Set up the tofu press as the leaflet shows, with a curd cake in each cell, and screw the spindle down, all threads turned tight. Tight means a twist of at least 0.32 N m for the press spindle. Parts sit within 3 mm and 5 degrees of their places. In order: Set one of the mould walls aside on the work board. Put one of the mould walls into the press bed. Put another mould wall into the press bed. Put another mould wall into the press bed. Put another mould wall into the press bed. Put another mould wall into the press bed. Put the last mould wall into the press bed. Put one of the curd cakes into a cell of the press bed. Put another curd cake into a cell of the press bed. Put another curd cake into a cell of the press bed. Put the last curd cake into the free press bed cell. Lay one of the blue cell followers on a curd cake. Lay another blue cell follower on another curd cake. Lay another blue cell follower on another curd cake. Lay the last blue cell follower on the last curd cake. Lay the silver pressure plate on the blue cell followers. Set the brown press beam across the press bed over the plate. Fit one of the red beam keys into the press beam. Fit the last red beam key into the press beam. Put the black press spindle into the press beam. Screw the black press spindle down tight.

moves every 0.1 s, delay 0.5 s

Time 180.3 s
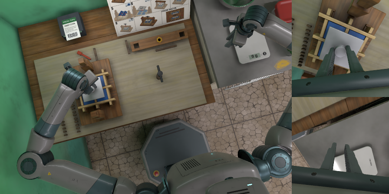C585 R598766341500600500526500597024e671714299 L431775284500600500571500571033e397713206

hold
hold
L501497499
L502487499
L504475501501502500504
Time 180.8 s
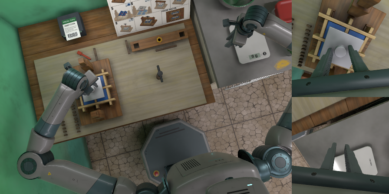C585 R598766341500600500526500597024e671714299 L431775284500600500571500571047e397713206

L512463509501509500500
L523458518502516500500
L536468529502525501500
L546484537503532502500e522491550
L551500542503536502500e526497554
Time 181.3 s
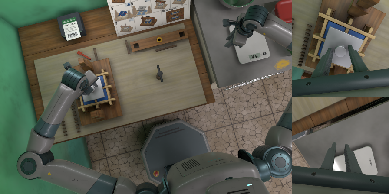C585 R598766341500600500526500597024e671714299 L431773284500600500571500571046e397713206

L553508544503537503504e528501553
L553511543503537503500e531505553
L554513543503537503500e534506552
L553513542503537503500e536507550
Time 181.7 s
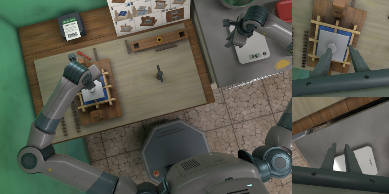C585 R598765341500600500526500597024e671714299 L439761291500600502583499556050e399708213

L553513543504537503500e537506546
L553513543504537504500
L553513543504537505505
L553512543503537505500
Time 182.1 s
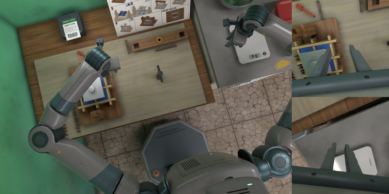C585 R598766341500600500526500597024e671714299 L456764305498600506599501516054e408708230

L552512543503537505500
L552513543503537505500
L552513543504537506500e552502536
L552513543504537506500
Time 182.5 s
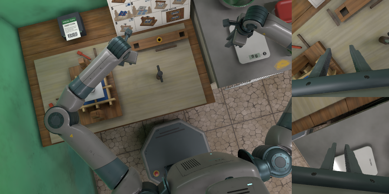C585 R598766341500600500526500597024e671714299 L474769320498600510596505473055e420710246

L551512543504536507500
L549512541503535507500
L545513538503532507500
L533515528502523505500
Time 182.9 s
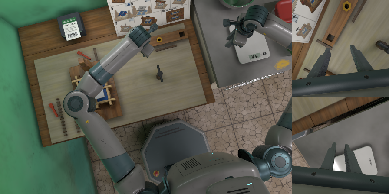C585 R598766341500600500526500597024e671714299 L492773335497599513575511435059e436711260

L519517516502514503500
L507513506
hold
hold
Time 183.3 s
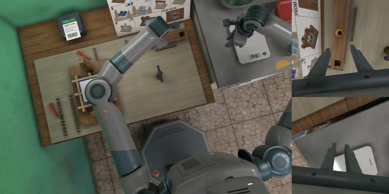C585 R598766341500600500526500597024e671714299 L509778349495598517542518411059e455712271

hold
hold
hold
hold
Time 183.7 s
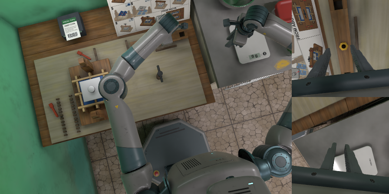C585 R598766341500600500526500597024e671714299 L516783355495598519525520405059e466715275

hold
L498499498
hold
hold
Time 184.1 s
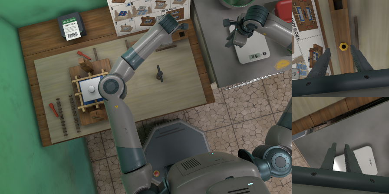C585 R598766341500600500526500597024e671714299 L516783355495598520525521405059e466715275

hold
L499507498
L499516497500501500500
L499525497
L499528498e504514500
L499525498e505512501
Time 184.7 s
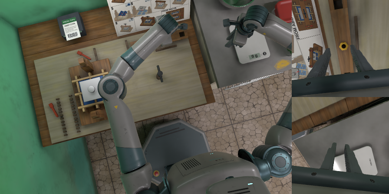C585 R598766341500600500526500597024e671714299 L516784355495598520525521405059e466715275

L499518498e505511501
L500510498e505509501
Le504505501
hold
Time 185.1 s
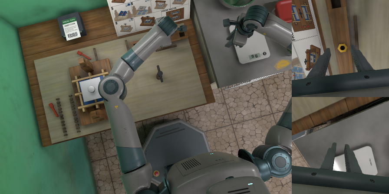C585 R598766341500600500526500597024e671714299 L516789355495598520525520405059e465718275

L499499499500500500460
L499499499500500500460
L499499498500500500460
L499499499500500500490
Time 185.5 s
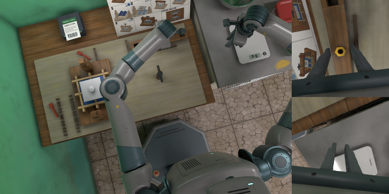C585 R598766341500600500526500597024e671714299 L516795355495598520524520405059e466721275

L499499499500500500490
L499499499500500500490
hold
hold
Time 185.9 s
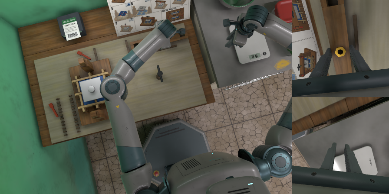C585 R598766341500600500526500597024e671714299 L516796355495598520524520405052e466722275

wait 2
L498488498500499500500
L496475496500498500500
L488459489500494498500
L479450480500489497500
R499498498500500500500 L467452470499484496500
L459458463498479495500e454479481
L453466459497476495500
L451469458497475495500
